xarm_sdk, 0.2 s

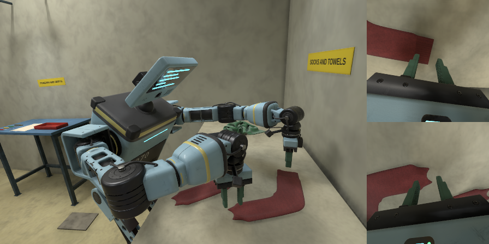R 549 -105 896, 0 0 -100, -78 -62 0, 40. L 698 231 898, 0 0 -100, -7 100 0, 40. Base. Camera 697 -600 1326, -51 82 -28, 86 50 -9
right.set_servo_cartesian([549.4, -104.6, 896.1, 179.9, 0.1, -51.5])
right.set_gripper_position(307)
left.set_servo_cartesian([698.0, 231.1, 898.2, 180.0, -0.1, -175.9])
left.set_gripper_position(311)
base.move(0.0, 0.0, 0.0)

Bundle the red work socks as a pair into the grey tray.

right.set_servo_cartesian([549.2, -104.6, 896.3, 180.0, 0.1, -51.4])
left.set_servo_cartesian([698.5, 230.7, 897.7, 180.0, -0.1, -175.9])
base.move(-0.2, -0.3, 0.0)
